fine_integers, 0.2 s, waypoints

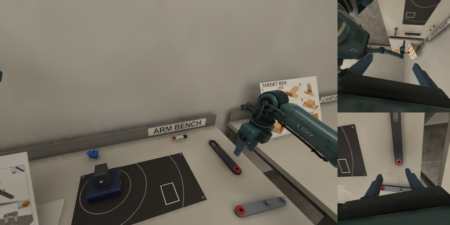R 550 -278 137, 7 13 -99, 44 -89 -9, 62. L 294 263 471, 15 -82 -54, 99 13 8, 110. Base. Head 0 30. Camera 120 0 545, 87 0 -50, 0 -100 0
55044,-27756,13688,-29463,-6779,-1493,6228,29424,26314,47125,15168,16507,-7310,11000,0,0,0,15,5243

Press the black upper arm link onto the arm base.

57007,-28043,9901,-30541,-5488,-389,6228,29404,26302,47144,15168,16500,-7322,11000,-25,0,1,15,5237
